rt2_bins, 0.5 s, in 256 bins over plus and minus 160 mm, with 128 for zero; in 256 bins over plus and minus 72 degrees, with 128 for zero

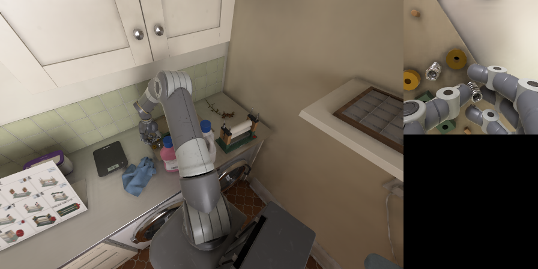R 672 -175 50, 7 6 -100, 74 66 9, 9, tips 0 -12 173, 30 4 174, 0 21 179, -30 4 174. Base. Head -49 49. Camera -8 98 861, 43 -49 -76, -75 -66 0

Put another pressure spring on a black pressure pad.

0 128 129 154 128 128 128 255 128 120 133 128 132 130 128 134 131 128 132 130 128 128 128 128 128
